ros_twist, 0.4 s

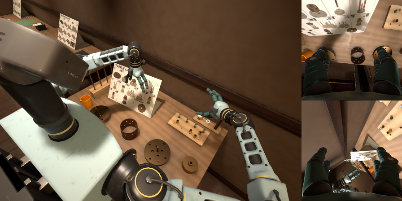R 590 -248 336, 58 70 -43, -56 -4 -83, 112, tips 19 -66 131, 19 66 131, -19 66 131, -19 -66 131. L 517 157 310, 0 0 -100, 0 -100 0, 112, tips 19 66 131, 19 -66 131, -19 -66 131, -19 66 131. Base. Camera 21 -279 857, 57 38 -72, 57 -82 2

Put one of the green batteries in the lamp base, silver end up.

right_twist: {linear: {x: 0.000, y: 0.000, z: 0.000}, angular: {x: 0.00, y: 0.00, z: 0.00}}
right_gripper: {position: 0.112}
right_thumb: {thumb_x: 0.000, thumb_y: 0.000, thumb_z: 0.000}
right_index: {index_x: 0.000, index_y: 0.000, index_z: 0.000}
right_middle: {middle_x: 0.000, middle_y: 0.000, middle_z: 0.000}
right_ring: {ring_x: 0.000, ring_y: 0.000, ring_z: 0.000}
left_twist: {linear: {x: 0.000, y: 0.000, z: 0.000}, angular: {x: 0.00, y: 0.00, z: 0.00}}
left_gripper: {position: 0.112}
left_thumb: {thumb_x: 0.000, thumb_y: 0.000, thumb_z: 0.000}
left_index: {index_x: 0.000, index_y: 0.000, index_z: 0.000}
left_middle: {middle_x: 0.000, middle_y: 0.000, middle_z: 0.000}
left_ring: {ring_x: 0.000, ring_y: 0.000, ring_z: 0.000}
cmd_vel: {linear: {x: 0.191, y: -0.078}, angular: {z: 0.226}}
